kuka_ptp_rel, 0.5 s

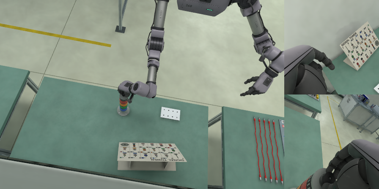R joints 37 -2 51 -34 -106 117, 543 -349 321, 1 1 -100, -50 -87 -1, 17, tips 15 31 124, 22 65 125, 5 61 124, -12 43 56, -28 40 51. L joints 17 45 126 61 -91 24, 480 324 554, -8 -24 -97, -97 23 3, 48, tips 15 -3 124, 24 -90 126, 5 -43 74, -11 -40 66, -27 -38 59. Torso joints 720. Base. Camera 1040 -267 1452, -42 3 -91, -15 98 10

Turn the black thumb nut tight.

R: PTP_REL {A1 11.99, A2 2.49, A3 -19.98, A4 13.98, A5 -3.35, A6 26.89}
R: GRIP(2.0)
R: SET_thumb({thumb_x -0.8, thumb_y -1.8, thumb_z 1.0})
R: SET_index({index_x 0.0, index_y 1.3, index_z -0.1})
R: SET_middle({middle_x 0.0, middle_y 0.4, middle_z 0.5})
L: PTP_REL {A1 -0.01, A2 -0.05, A3 0.03, A4 -0.03, A5 -0.02, A6 0.02}
